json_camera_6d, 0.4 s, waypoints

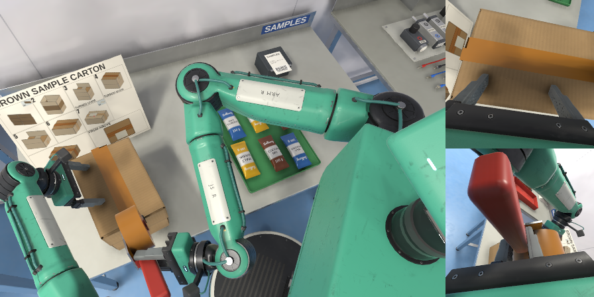R -172 242 666, -95 13 28, -25 -83 -50, 22. L -371 101 868, 43 13 89, 51 78 -36, 108. Base. Camera 1051, 7 -46 -88
{"right": {"position": [-0.172, 0.242, 0.666], "rotation": [-0.167, 0.543, -0.823, -0.255, -0.830, -0.496], "gripper": 0.022}, "left": {"position": [-0.371, 0.101, 0.868], "rotation": [0.742, -0.615, -0.267, 0.515, 0.777, -0.362], "gripper": 0.108}, "base": [0.000, 0.000, 0.000]}

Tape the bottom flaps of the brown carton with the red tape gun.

{"right": {"position": [-0.162, 0.266, 0.674], "rotation": [-0.163, 0.546, -0.821, -0.246, -0.829, -0.502], "gripper": 0.000}, "left": {"position": [-0.371, 0.103, 0.870], "rotation": [0.744, -0.615, -0.261, 0.515, 0.777, -0.364], "gripper": 0.108}, "base": [0.000, 0.000, 0.000]}
